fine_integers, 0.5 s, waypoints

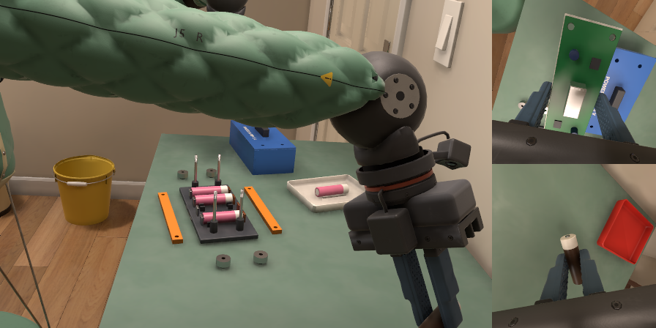R 965 -556 112, 39 -23 -89, 72 -53 45, 17. L 657 81 133, 0 0 -100, 92 39 0, 57. Camera 811 -984 416, -8 92 -38, 99 11 7
96474,-55636,11186,24276,12386,3495,1684,65741,8056,13288,-17297,-26178,-47,5731

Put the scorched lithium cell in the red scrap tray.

102384,-63207,10680,22376,13523,4260,0,65750,8063,13306,-17292,-26178,-46,5465
